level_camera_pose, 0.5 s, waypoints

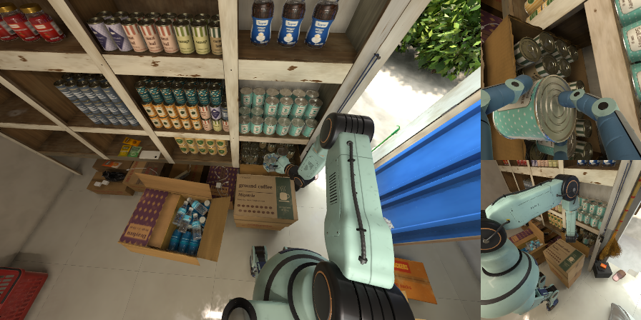R 174 800 507, -49 47 73, 59 -44 68, 51, tips 0 -44 146, 4 3 145, -45 25 146. Base. Camera 1079, 0 85 52, 100 0 0
R543700377451547573559456568051t500500500i500500500m500500500 B500500500

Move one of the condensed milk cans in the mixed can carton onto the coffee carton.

R544706361442538572556454569037t500527492i485492490m533475488
